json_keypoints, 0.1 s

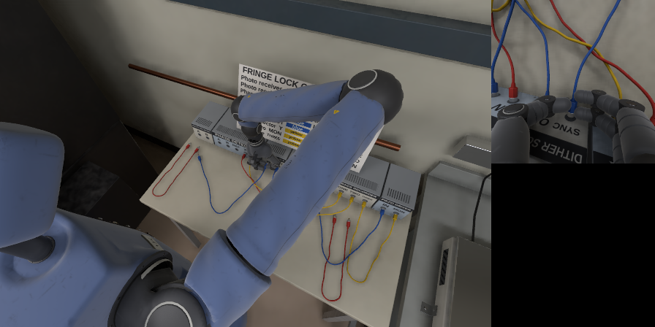R 676 -108 37, 4 -21 -98, -10 97 -21, 4, tips 0 -14 159, 15 11 160, -15 13 161. Base. Camera 135 -369 1001, 45 31 -84, 47 -88 -7
{"arm": {"points": [672.2, -82.5, 153.8, 677.6, -119.2, 39.1, 675.3, -96.3, 34.1], "thumb": [0.0, -14.5, 158.6], "index": [15.2, 10.6, 160.3], "middle": [-15.2, 12.7, 160.8]}, "base": [0.0, 0.0, 0.000]}

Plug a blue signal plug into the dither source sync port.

{"arm": {"points": [684.6, -81.6, 154.9, 690.2, -116.5, 39.8, 688.2, -97.1, 35.5], "thumb": [0.0, 0.5, 148.6], "index": [15.2, -2.4, 152.3], "middle": [-15.2, -1.3, 152.8]}}
